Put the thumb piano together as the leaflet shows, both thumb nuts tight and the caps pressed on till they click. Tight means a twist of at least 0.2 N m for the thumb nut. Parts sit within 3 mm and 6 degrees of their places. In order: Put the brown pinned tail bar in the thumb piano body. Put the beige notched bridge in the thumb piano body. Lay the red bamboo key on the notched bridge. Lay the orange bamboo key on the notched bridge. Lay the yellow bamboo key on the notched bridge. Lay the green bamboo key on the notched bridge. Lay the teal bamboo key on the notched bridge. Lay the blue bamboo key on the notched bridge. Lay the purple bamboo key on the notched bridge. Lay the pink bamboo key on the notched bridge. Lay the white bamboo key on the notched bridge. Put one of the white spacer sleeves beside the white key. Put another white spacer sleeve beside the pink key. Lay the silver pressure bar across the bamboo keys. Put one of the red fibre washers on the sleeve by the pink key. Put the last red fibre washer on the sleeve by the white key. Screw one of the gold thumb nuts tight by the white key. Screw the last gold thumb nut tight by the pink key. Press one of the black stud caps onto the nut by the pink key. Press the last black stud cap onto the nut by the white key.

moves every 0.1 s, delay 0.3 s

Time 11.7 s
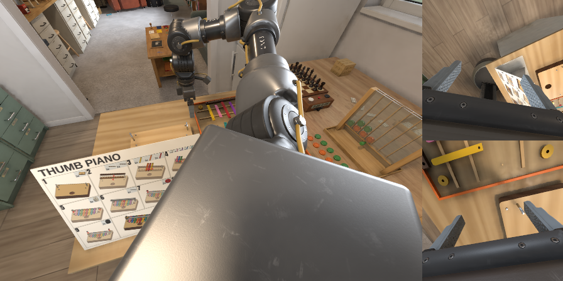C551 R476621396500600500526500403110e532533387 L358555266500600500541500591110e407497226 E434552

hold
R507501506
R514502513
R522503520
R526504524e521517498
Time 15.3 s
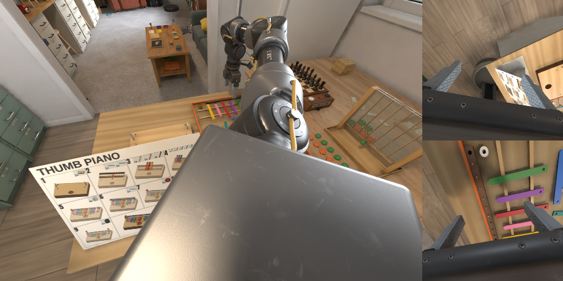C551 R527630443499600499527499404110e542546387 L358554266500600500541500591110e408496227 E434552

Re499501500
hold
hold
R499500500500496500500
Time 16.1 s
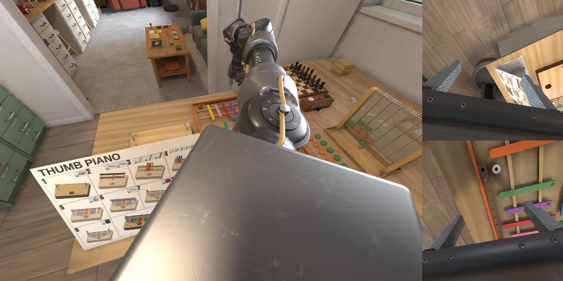C551 R533632448500600500528500404110e536548388 L358555266500600500541500591110e407496226 E434552

R496503499500482500500
R495503499500482500500
R495503499500481500500
R496503498500482500500
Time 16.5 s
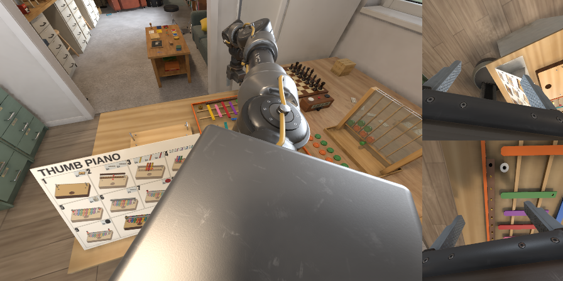C551 R531633448500600500550500413110e536548388 L358555266500600500541500591110e407496226 E434552

R496503498500482500500
R496503499500482500500
R495503500500482500500e496505500
R495503499500481500500e497506500
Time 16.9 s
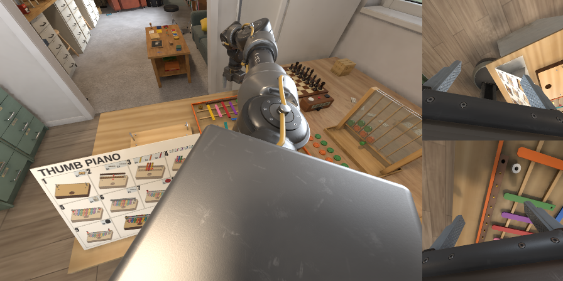C551 R529634447500600500571500429110e536548388 L358555266500600500541500591110e407497226 E434552

R495503499500482500500
R495503499500482500500
R495503498500482500500
R495502498500482500500
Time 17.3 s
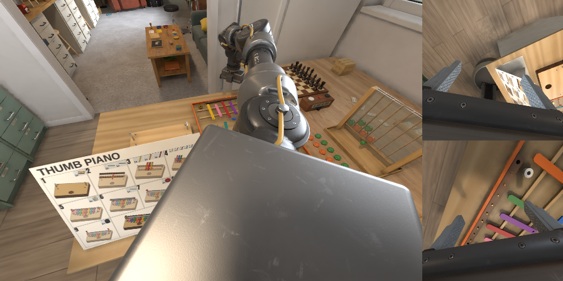C551 R528635447500600500585500448110e535549388 L358555266500600500541500591110e408496226 E434552

R496503499500482500500
R496503499500481500500
R496503499500481500500
R495503499500482500500
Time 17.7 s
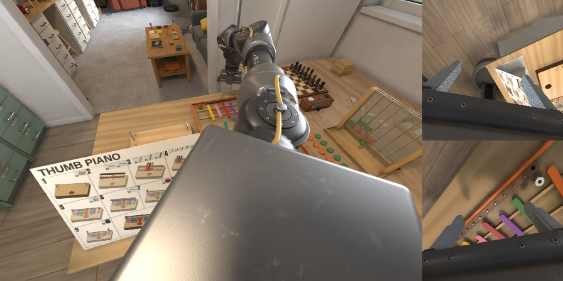C551 R525637447500600500597500475110e535549388 L358555266500600500541500591110e407497226 E434552

R495504499500482500500
R496503499500483500500e498505500
R497502499500485500500
R498502499500489500500
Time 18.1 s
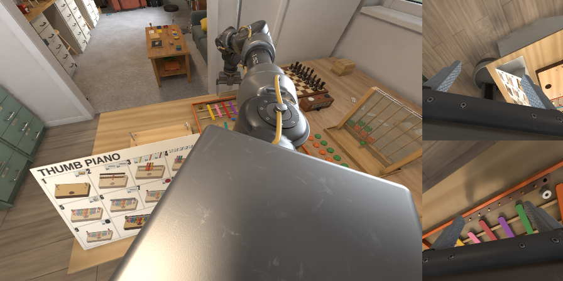C551 R524639446501600500600499503110e534549388 L358555266500600500541500591110e407496226 E434552

R498501499500493500500
R499500499500496500500
hold
hold
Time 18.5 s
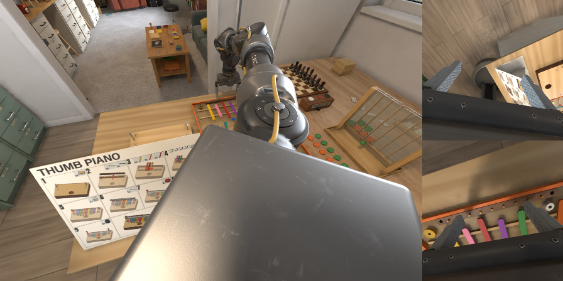C551 R522640446501600500597499524110e533550388 L358555266500600500541500591110e408496226 E434552

R500504500
R499508499
R499510499500501501500
R500510499
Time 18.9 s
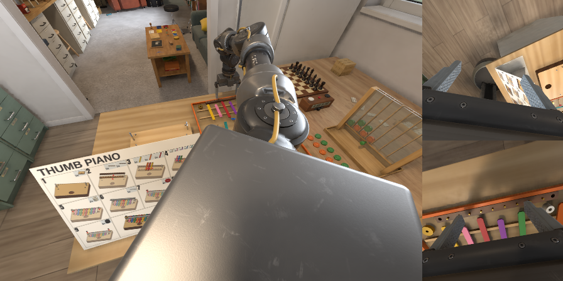C551 R522640446501600500596499528110e533550388 L358555266500600500541500591110e408496226 E434552

R500508499
R500505499
R500502499
hold
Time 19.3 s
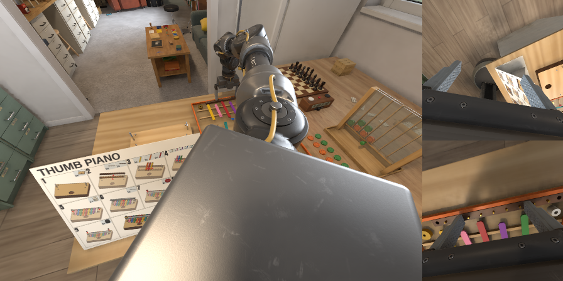C551 R522644446500600500596500527110e533552388 L358555266500600500541500591110e408496226 E434552

hold
R501501500
hold
hold
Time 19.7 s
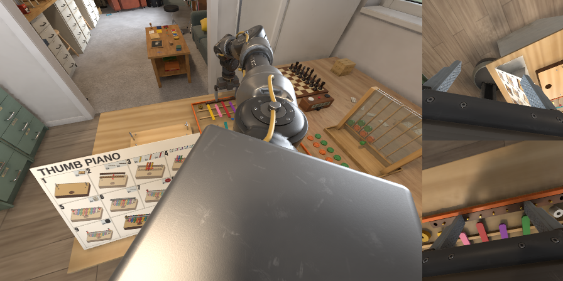C551 R522645446500600501596500527110e533553388 L358555266500600500541500591110e408496227 E434552

R501501500
R501501500499499500483
hold
hold
hold
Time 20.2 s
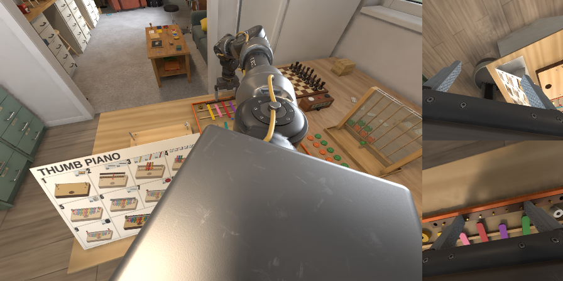C551 R522645446500600500596500527109e533553388 L358555266500600500541500591110e408496227 E434552

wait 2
R501497500500500501490
R501494500
R501489500
R500485500
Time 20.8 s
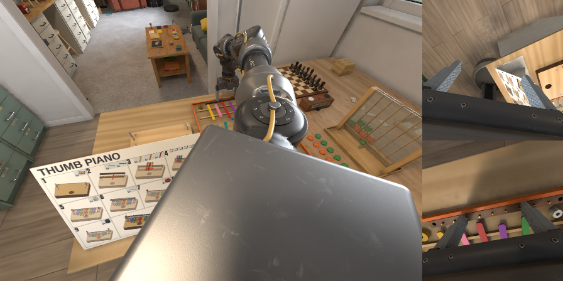C551 R522645446500600500596500528099e532553388 L358555266500600500541500591110e408496227 E434552

R499484499
R499487499
R500491499
R500494500500501500500
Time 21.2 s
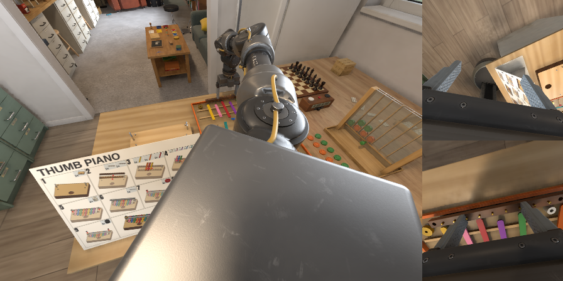C551 R522640446499600500596501528098e534551388 L358555266500600500541500591110e408496226 E434552

R500496500
hold
hold
hold
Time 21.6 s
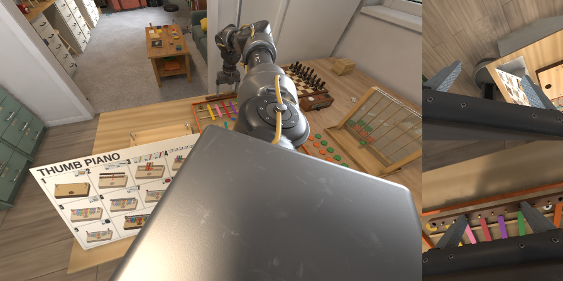C551 R522637446499600500596501527098e535549388 L358555266500600500541500591110e408496226 E434552

R494498494
R487495488
R479491482
R473489478500500499500
R470489476
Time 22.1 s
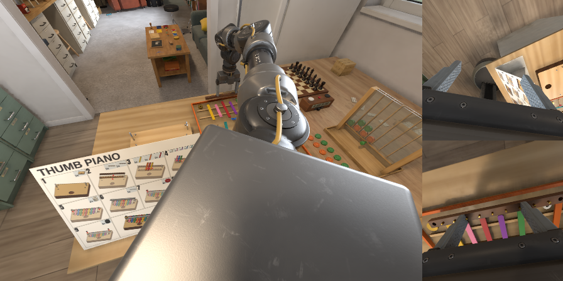C551 R521636445499600500596501527098e536549388 L358555266500600500541500591110e408496226 E434552

R469490475
R468491476
R467493476
R467495476
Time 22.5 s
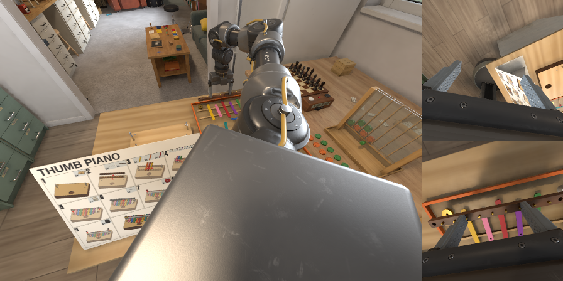C551 R511632437501600501596499527098e541547387 L358555266500600500541500591110e408496226 E434552

R468497476
R468498477
R468497478e485494502
R467497477e483493503
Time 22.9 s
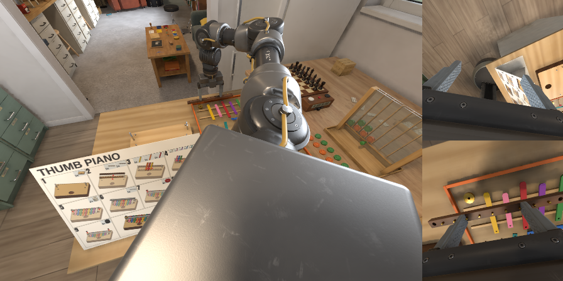C551 R497629427501600500596499527098e540546387 L358555266500600500541500591110e408496226 E434552

R466497476e480494502
R466499476
R466498477
R467498476e476491501
